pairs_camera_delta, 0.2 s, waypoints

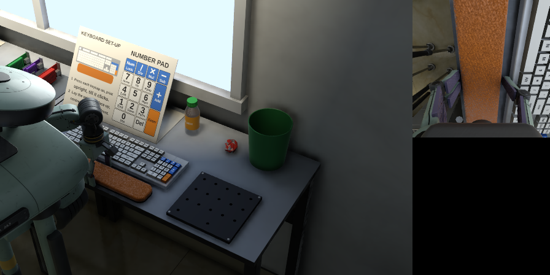R -348 112 1941, -1 76 65, 52 -56 65, 86. Base. Camera 2169, 1 -76 -65

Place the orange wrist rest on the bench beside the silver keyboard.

position x=+0 y=-2 z=-2 rotation rx=+1.2 ry=+0.6 rz=-0.7 | base forward=+0 left=+0 turn_left=+0.0
